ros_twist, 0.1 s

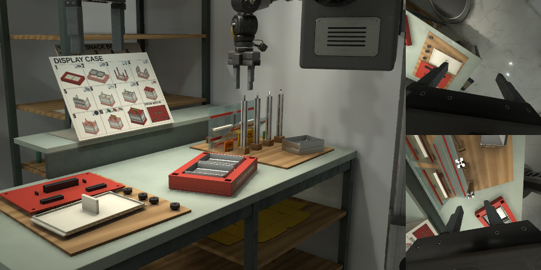R 448 -466 258, 0 0 -100, -93 37 0, 48. L 432 420 427, 0 0 -100, 0 100 0, 110. Base. Camera -50 1121 454, 37 -90 -22, -92 -38 0

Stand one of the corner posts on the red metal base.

right_twist: {linear: {x: 0.005, y: -0.030, z: -0.086}, angular: {x: 0.02, y: 0.02, z: 0.08}}
right_gripper: {position: 0.045}
left_twist: {linear: {x: 0.000, y: 0.000, z: 0.000}, angular: {x: 0.00, y: 0.00, z: 0.00}}
left_gripper: {position: 0.110}
cmd_vel: {linear: {x: 0.000, y: 0.000}, angular: {z: 0.00}}
